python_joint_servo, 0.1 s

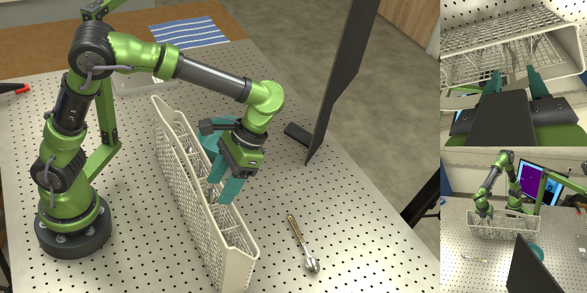R joints -10 17 16 98 -47 106 -48, 321 94 206, -25 -30 -92, 69 -72 5, 52. Camera 539 -516 924, -25 69 -68, 92 39 5
arm.servo_j([-0.178, 0.291, 0.271, 1.703, -0.827, 1.856, -0.837])
arm.gripper.move(0.052)

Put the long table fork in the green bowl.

arm.servo_j([-0.178, 0.274, 0.274, 1.732, -0.814, 1.810, -0.810])
arm.gripper.move(0.046)
